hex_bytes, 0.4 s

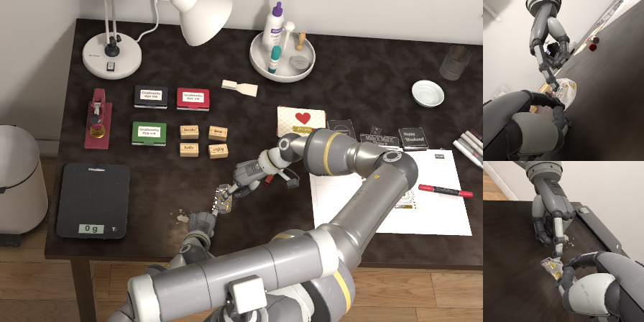R 197 1577 974, -8 100 -2, -96 -9 -26, 0, tips 28 66 79, 24 92 102, 5 34 54, -8 31 50, -19 31 46. L 107 1613 887, 1 91 42, -24 41 -88, 0, tips 27 -66 79, 25 -92 102, 5 -33 54, -8 -32 50, -18 -32 46. Camera 2360, 10 82 56, 99 -12 0

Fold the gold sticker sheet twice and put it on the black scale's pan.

7F4800819800800800FFF800800800800800800800800800800800800800800800800800800800800800FFF8008008007FA80080D800800800800800800800800800
